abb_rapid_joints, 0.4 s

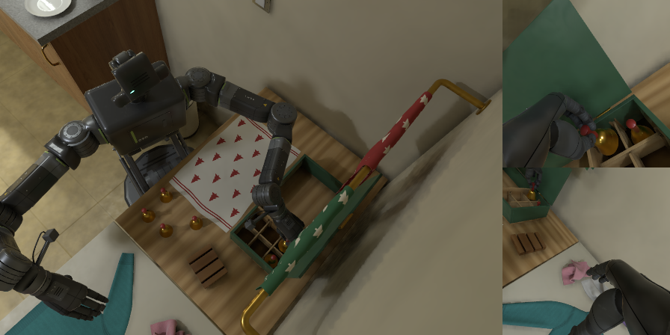R joints 102 65 -54 87 95 -92 -8, 520 -381 1062, 0 0 -100, 85 52 0, 96, tips 15 -12 123, 21 106 124, 4 106 125, -13 107 122, -28 104 102. L joints 98 37 -83 85 46 -76 68, 683 210 903, 16 4 -99, -95 -26 -17, 3, tips 15 -36 124, 24 -53 124, 5 -56 125, -10 -43 56, -22 -42 51. Torso joints 181. Base. Camera 785 -97 2052, -32 28 -91, 54 84 7
T_ROB_R: MoveAbsJ [102.2,65.4,-54.1,86.7,94.8,-91.8,-7.9], vmax, fine, tool0;
T_ROB_R: g_MoveTo 96.0;
T_ROB_R: Set_thumb [15.0,-12.0,123.1];
T_ROB_R: Set_index [21.1,105.7,124.2];
T_ROB_R: Set_middle [4.0,106.3,125.3];
T_ROB_R: Set_ring [-12.5,106.8,121.6];
T_ROB_R: Set_little [-28.2,104.4,102.2];
T_ROB_L: MoveAbsJ [98.0,36.6,-83.0,85.5,45.9,-75.8,67.6], vmax, fine, tool0;
T_ROB_L: g_MoveTo 3.1;
T_ROB_L: Set_thumb [15.1,-36.0,123.6];
T_ROB_L: Set_index [24.1,-52.5,124.5];
T_ROB_L: Set_middle [5.4,-55.7,124.8];
T_ROB_L: Set_ring [-10.2,-42.8,56.0];
T_ROB_L: Set_little [-21.9,-41.6,50.7];
Set_torso [181.3];
Set_base [0.0,0.0,0.0];

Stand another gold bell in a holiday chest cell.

T_ROB_R: Set_thumb [14.9,-11.9,123.1];
T_ROB_R: Set_index [21.1,105.6,124.3];
T_ROB_R: Set_middle [3.9,106.2,125.3];
T_ROB_R: Set_ring [-12.6,106.7,121.6];
T_ROB_R: Set_little [-28.2,104.3,102.2];
T_ROB_L: MoveAbsJ [97.5,37.3,-83.4,87.5,42.5,-75.2,69.8], vmax, fine, tool0;
T_ROB_L: g_MoveTo 0.0;
T_ROB_L: Set_thumb [15.6,-46.2,120.4];
T_ROB_L: Set_index [22.2,-48.5,123.5];
T_ROB_L: Set_middle [5.3,-48.5,121.3];
T_ROB_L: Set_ring [-10.6,-42.3,55.6];
T_ROB_L: Set_little [-21.5,-41.5,50.7];
